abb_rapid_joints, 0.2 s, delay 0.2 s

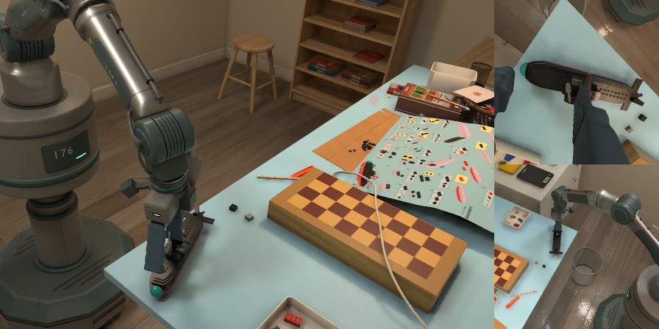R joints 11 56 63 7 65 -38, 711 -110 89, -5 12 -99, -39 91 13, 79. Torso joints 102. Camera 1179 -550 697, -48 68 -56, 78 62 9
MoveAbsJ [11.4,55.5,63.5,6.7,65.3,-37.8], vmax, fine, tool0;
g_MoveTo 78.5;
Set_torso [101.7];

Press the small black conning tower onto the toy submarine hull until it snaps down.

MoveAbsJ [11.3,56.2,63.6,6.7,64.3,-37.8], vmax, fine, tool0;
